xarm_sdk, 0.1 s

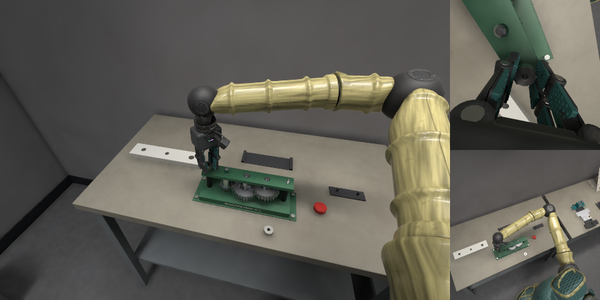R 661 -100 137, 0 0 -100, -31 95 0, 26. Base. Head -14 40. Camera 132 -22 647, 74 -19 -65, -25 -97 0
arm.set_servo_cartesian([660.8, -99.8, 137.5, -179.9, 0.2, -161.8])
arm.set_gripper_position(201)
base.move(0.0, 0.0, 0.0)
head.move(-14.5, 40.3)

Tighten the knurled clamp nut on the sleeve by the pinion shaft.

arm.set_servo_cartesian([660.9, -100.0, 137.4, -179.9, 0.2, -187.7])
arm.set_gripper_position(0)
base.move(0.3, 0.0, 0.0)
head.move(-14.4, 40.3)
